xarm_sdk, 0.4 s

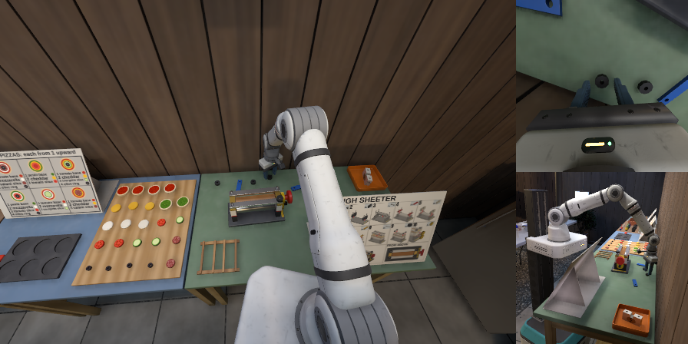R 644 235 34, 0 0 -100, -72 70 0, 44. Base. Camera -1 165 810, 64 13 -76, 20 -98 0
arm.set_servo_cartesian([643.7, 235.3, 33.9, 180.0, -0.3, -134.2])
arm.set_gripper_position(341)
base.move(0.0, 0.0, 0.0)

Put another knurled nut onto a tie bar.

arm.set_servo_cartesian([645.4, 235.8, 13.5, 180.2, 0.0, -134.2])
arm.set_gripper_position(32)
base.move(0.1, 0.0, 0.0)
